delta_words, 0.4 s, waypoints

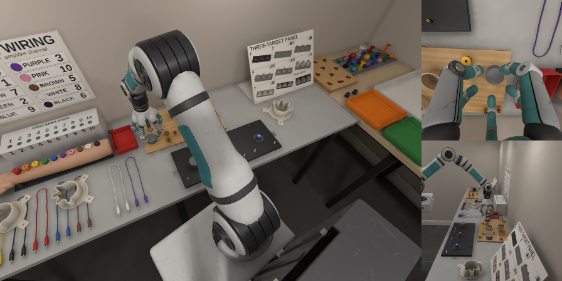R -269 730 587, 1 100 -1, -87 1 48, 59, tips 0 -37 146, 36 -12 146, 22 30 146, -22 30 146, -36 -11 146. Base. Head -37 54. Camera 816, 0 81 59, 100 0 0

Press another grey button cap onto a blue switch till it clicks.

R left 13 down 13 away 8 tipaway 0 close 1t500500500i500500500m500500500r500500500l500500500 B500500500 E501500
